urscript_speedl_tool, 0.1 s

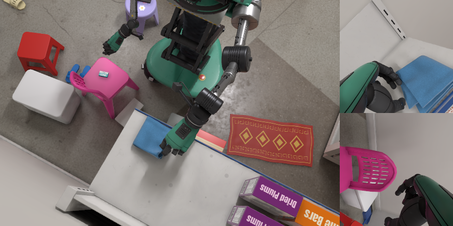R -333 1612 854, -77 61 17, -22 1 -98, 34, tips 15 13 125, 15 80 126, 7 43 74, -10 40 66, -21 39 60. L 24 1011 188, -11 99 -12, 67 17 73, 26, tips 15 -26 124, 24 -67 126, 6 -67 125, -10 -40 66, -21 -39 60. Camera 2189, 2 96 28, 100 -2 0

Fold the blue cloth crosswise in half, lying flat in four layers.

speedl(in_tool([0.000, 0.000, 0.000, 0.00, 0.00, 0.00]), a=5) # right
rq_move(165) # right
set_thumb([0.000, 0.000, 0.000]) # right
set_index([0.000, 0.000, 0.000]) # right
set_middle([0.000, 0.000, 0.000]) # right
set_ring([0.000, 0.000, 0.000]) # right
set_little([0.000, 0.000, 0.000]) # right
speedl(in_tool([0.001, 0.002, 0.020, 0.00, -0.02, -0.14]), a=5) # left
rq_move(186) # left
set_thumb([0.000, 0.000, 0.000]) # left
set_index([0.000, 0.000, 0.000]) # left
set_middle([0.000, 0.000, 0.000]) # left
set_ring([0.000, 0.000, 0.000]) # left
set_little([0.000, 0.000, 0.000]) # left
